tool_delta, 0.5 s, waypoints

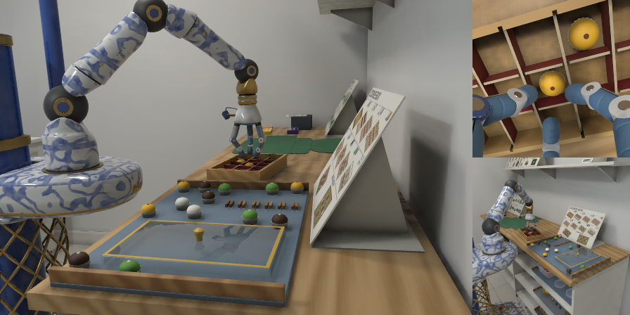R 32 237 1311, 0 100 0, 93 0 38, 32, tips 0 -24 146, 21 12 147, -21 12 147. Base. Camera 307, -1 19 98, 100 4 0

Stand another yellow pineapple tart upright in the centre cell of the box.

R502501519500500500483t500508498i491495497m509495498 B500500500
